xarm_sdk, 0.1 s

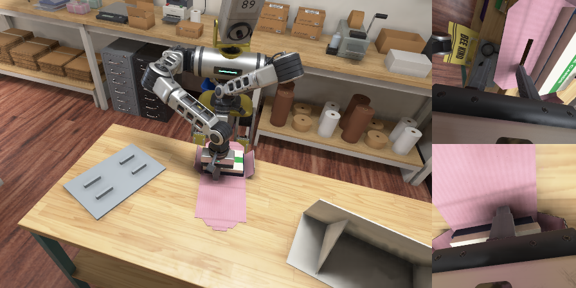R 485 8 15, 1 0 -100, 5 -100 0, 0. L 285 0 11, 41 1 -91, 91 4 41, 46. Base. Camera 1106 27 750, -73 -4 -68, -11 99 7
right.set_servo_cartesian([485.1, 8.0, 14.7, -180.0, -0.3, 2.7])
right.set_gripper_position(0)
left.set_servo_cartesian([284.8, -0.3, 10.5, 155.8, 0.2, 92.3])
left.set_gripper_position(354)
base.move(0.0, 0.0, 0.0)

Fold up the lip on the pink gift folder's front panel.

right.set_servo_cartesian([484.5, 8.8, 4.8, -179.8, -0.1, 2.8])
left.set_servo_cartesian([293.9, 0.3, 25.9, 155.0, 0.0, 92.3])
left.set_gripper_position(319)
base.move(0.0, -0.1, 0.0)
